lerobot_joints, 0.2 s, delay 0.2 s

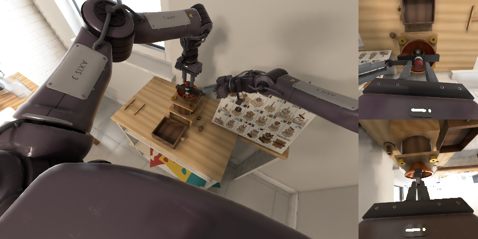R joints 89 26 -106 75 -21 26 75, 623 65 258, 15 81 -57, -98 18 0, 10. L joints 106 12 -122 52 -76 30 111, 639 163 262, 1 0 -100, 31 95 0, 34. Torso joints 865. Base. Head 20 56. Camera 126 24 713, 52 19 -83, 34 -94 0
{"right_j1.pos": 89.0, "right_j2.pos": 25.8, "right_j3.pos": -106.1, "right_j4.pos": 74.6, "right_j5.pos": -21.1, "right_j6.pos": 26.5, "right_j7.pos": 74.5, "right_grip.pos": 9, "left_j1.pos": 105.8, "left_j2.pos": 11.8, "left_j3.pos": -122.2, "left_j4.pos": 51.5, "left_j5.pos": -76.1, "left_j6.pos": 29.6, "left_j7.pos": 111.2, "left_grip.pos": 31, "t1.pos": 864.5, "forward.pos": 0.0, "left.pos": 0.0, "turn_left.pos": 0.0, "pan.pos": 20.0, "tilt.pos": 56.0}

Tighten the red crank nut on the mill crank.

{"right_j1.pos": 88.9, "right_j2.pos": 25.8, "right_j3.pos": -106.1, "right_j4.pos": 74.6, "right_j5.pos": -21.1, "right_j6.pos": 26.5, "right_j7.pos": 74.5, "right_grip.pos": 9, "left_j1.pos": 105.8, "left_j2.pos": 11.7, "left_j3.pos": -122.3, "left_j4.pos": 51.4, "left_j5.pos": -76.1, "left_j6.pos": 29.6, "left_j7.pos": 111.0, "left_grip.pos": 9, "t1.pos": 864.5, "forward.pos": 0.0, "left.pos": 0.1, "turn_left.pos": 0.0, "pan.pos": 19.9, "tilt.pos": 56.0}
